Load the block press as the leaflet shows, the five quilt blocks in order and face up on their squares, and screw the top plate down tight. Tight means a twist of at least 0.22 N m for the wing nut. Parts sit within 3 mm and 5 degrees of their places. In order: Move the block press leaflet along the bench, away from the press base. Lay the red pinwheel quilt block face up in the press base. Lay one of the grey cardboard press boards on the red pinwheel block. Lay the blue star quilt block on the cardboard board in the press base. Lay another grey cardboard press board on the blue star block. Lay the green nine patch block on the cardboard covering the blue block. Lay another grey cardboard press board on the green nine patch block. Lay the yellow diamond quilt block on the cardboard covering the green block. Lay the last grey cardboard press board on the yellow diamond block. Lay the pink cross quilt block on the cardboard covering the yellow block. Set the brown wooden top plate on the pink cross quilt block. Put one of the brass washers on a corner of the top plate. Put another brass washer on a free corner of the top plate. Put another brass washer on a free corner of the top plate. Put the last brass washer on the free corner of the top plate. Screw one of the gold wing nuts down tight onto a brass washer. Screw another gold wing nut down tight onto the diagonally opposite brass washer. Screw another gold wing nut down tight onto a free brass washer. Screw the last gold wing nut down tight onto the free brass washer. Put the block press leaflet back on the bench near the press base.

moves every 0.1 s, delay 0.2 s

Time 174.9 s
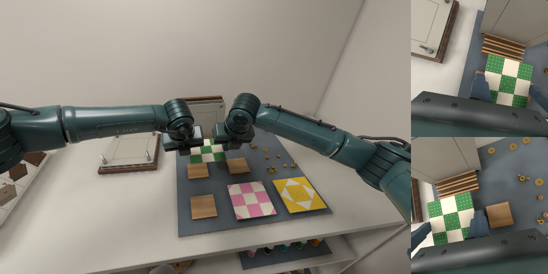C537 R514601365489591540599506512000e585564308 L480602359499591542598493516000e419537295 E488538

R488496499 L500497500
R489498498 L502497500
R491499498
R492499498
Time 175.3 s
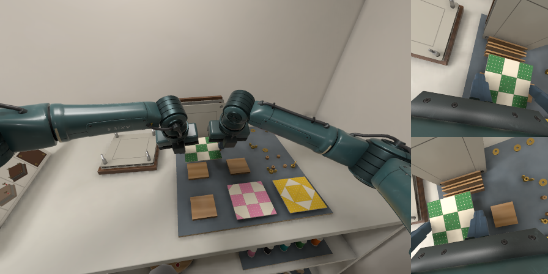C537 R510599365489591540599506512000e582564310 L477600359499591542598493516000e416536294 E488538

hold
hold
B500502500
B500507499
B501514497
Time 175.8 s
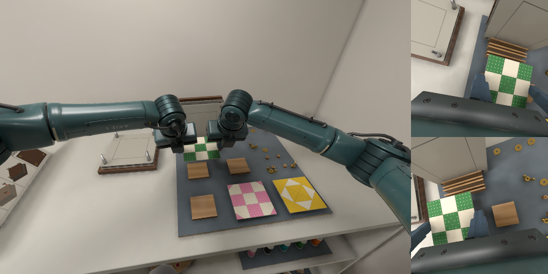C537 R509599365490591540599506512000e582564310 L476600359499591542598493516000e415536294 E488538

B502521496
B502527495
B502531494
B502533494
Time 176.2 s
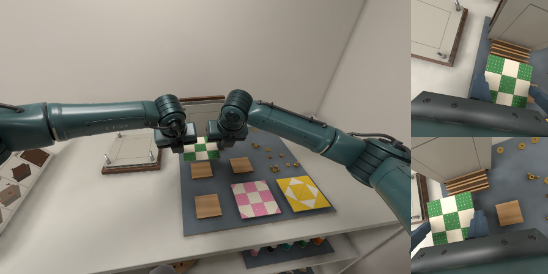C537 R509599365489591541599506512000e581564310 L476600359499591542598494516000e415536294 E488538

B502533494
B502532494
B502529494
B501524495
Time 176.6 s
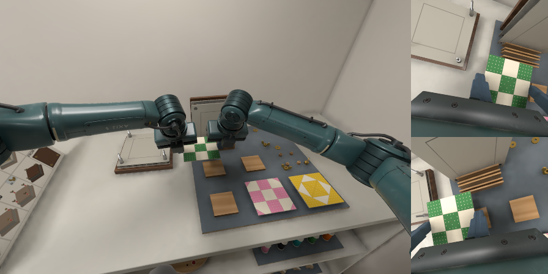C537 R509599365490591541599506512000e582564310 L476600359499591542598493516000e416536294 E488538

B501517497
B500509498
hold
hold
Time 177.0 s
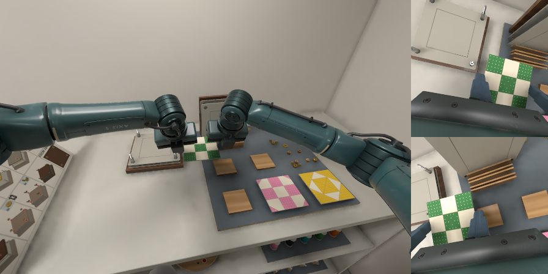C537 R509599365490591541599506512000e582564310 L476600359499591542598493516000e416536294 E488538

hold
hold
hold
hold
